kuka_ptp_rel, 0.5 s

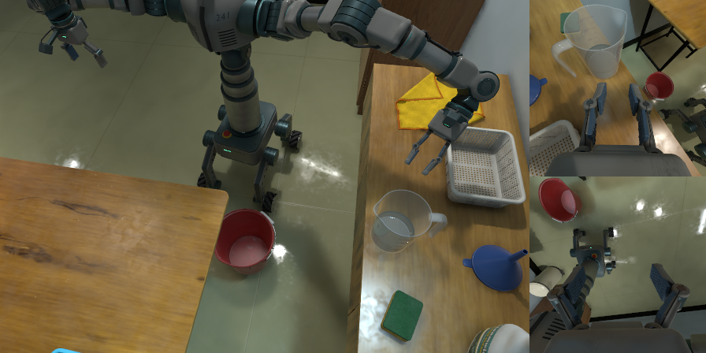R joints 115 61 -70 117 -66 115 -117, 394 -278 1027, 0 0 -100, 0 -100 0, 96. L joints 147 40 107 67 -100 -91 60, 413 714 974, 71 -30 -63, -38 -93 1, 36. Torso joints 217. Base. Camera 965 563 1712, -46 -23 -86, -36 93 -6

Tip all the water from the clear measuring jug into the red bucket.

R: PTP_REL {A1 -0.05, A2 0.01, A3 -0.03, A4 0.06, A5 -0.02, A6 -0.05, A7 0.03}
L: PTP_REL {A1 0.19, A2 -1.55, A3 4.56, A4 9.17, A5 18.46, A6 19.40, A7 3.80}
